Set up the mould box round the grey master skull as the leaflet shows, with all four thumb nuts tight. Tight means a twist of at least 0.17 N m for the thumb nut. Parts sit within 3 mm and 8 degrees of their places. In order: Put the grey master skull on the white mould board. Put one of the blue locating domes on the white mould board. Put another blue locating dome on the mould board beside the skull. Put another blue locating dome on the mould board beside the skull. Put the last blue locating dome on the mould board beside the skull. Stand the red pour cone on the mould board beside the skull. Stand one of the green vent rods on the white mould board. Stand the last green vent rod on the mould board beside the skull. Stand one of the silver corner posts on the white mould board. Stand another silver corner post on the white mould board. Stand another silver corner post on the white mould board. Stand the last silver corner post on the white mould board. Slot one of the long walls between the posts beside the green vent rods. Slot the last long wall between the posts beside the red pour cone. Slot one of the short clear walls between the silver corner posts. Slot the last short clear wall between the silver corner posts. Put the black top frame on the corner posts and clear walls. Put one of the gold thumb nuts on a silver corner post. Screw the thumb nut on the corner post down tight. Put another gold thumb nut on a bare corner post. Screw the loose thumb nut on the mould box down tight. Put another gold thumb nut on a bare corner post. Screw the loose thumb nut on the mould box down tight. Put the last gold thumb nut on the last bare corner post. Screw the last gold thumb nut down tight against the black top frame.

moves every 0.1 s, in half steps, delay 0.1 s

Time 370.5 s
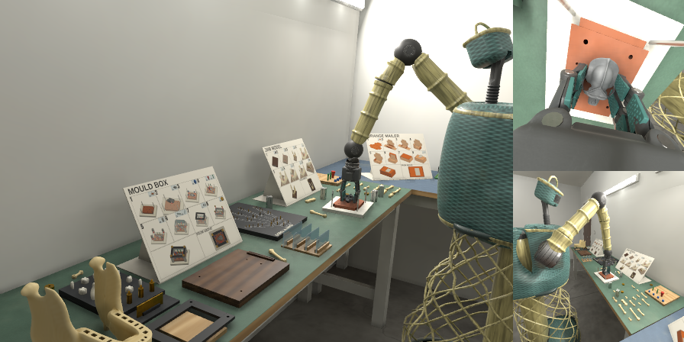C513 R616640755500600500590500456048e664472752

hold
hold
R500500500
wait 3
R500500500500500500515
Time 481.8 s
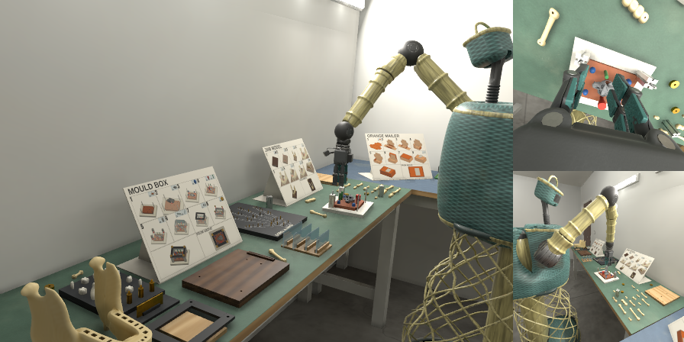C513 R606618756499600500539501592043e681470784

R578500572500490498500e564486556
R578500574500488498500e568486554
R580500574502488498500e570490554
R580500574502488500500
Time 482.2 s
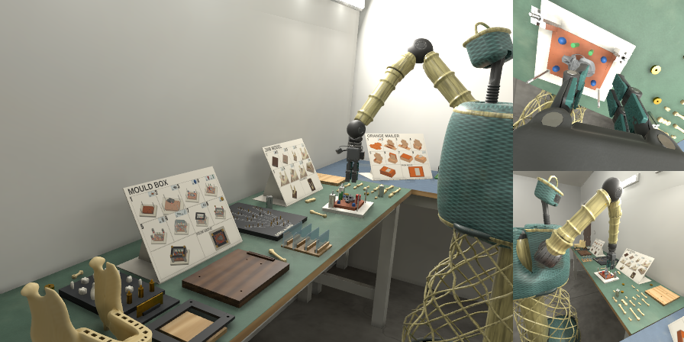C513 R624618772500600500531500595043e696467796

R578500572500488500500
R578498572500488498500e576496552
R578498574502488498500e580498550
R578500574502488498500e582500545
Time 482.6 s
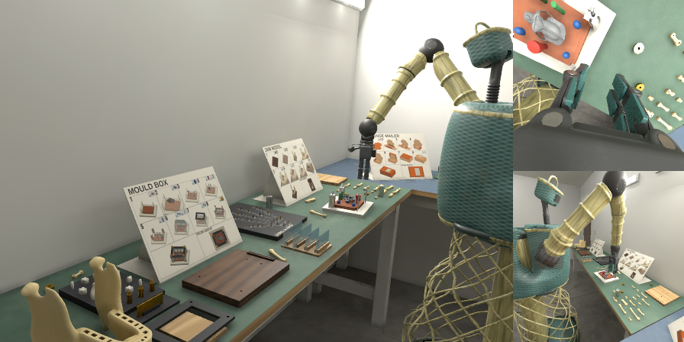C513 R641618788499600499522501597043e713466808

R574502568502488498500e580504542
R568500564502490500500
R562504558502492498500
R554506552502494498500
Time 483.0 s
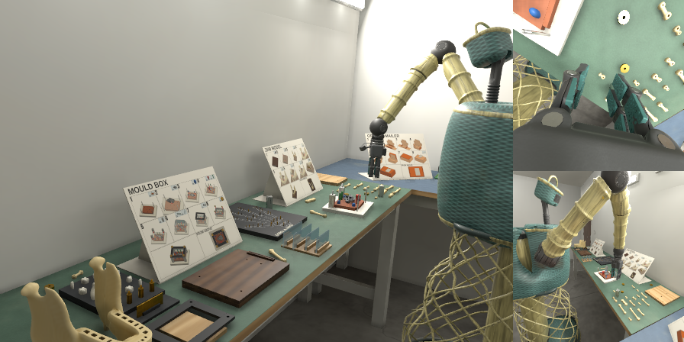C513 R655618800499600500515501599043e727467815

R548510546500494498500e552512526
R544514542500494500500e546514524
R538520536502496500500e530512518
R530522528502498498500
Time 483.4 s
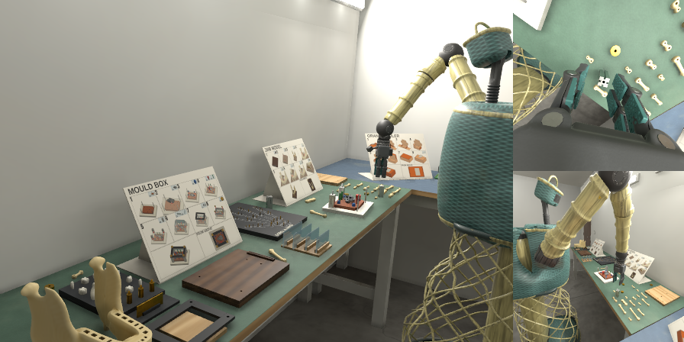C513 R667622811499600499510501599043e741470821

R518524518502498498500
R510526510
R506522504
R502516502
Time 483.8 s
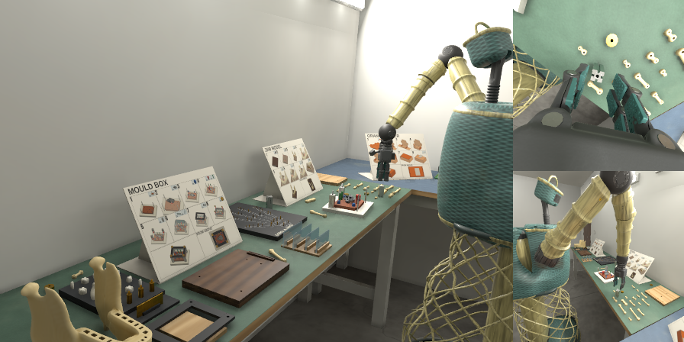C513 R670627813500600500510500600043e740472823

hold
R498502498
hold
hold
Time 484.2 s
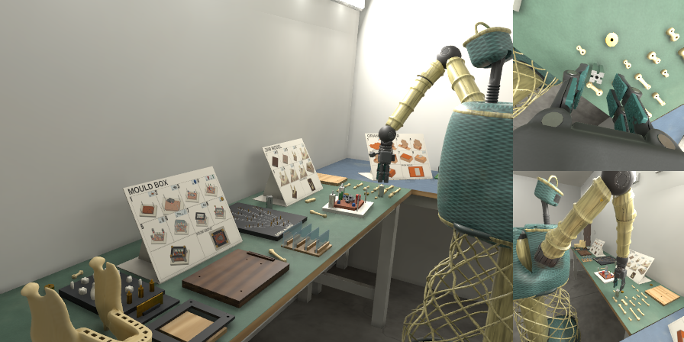C513 R670628814500600500510500600043e738472823

hold
R500514496500498500494
R500528494e478514510
R500534496500496500500e474518510
R500532498
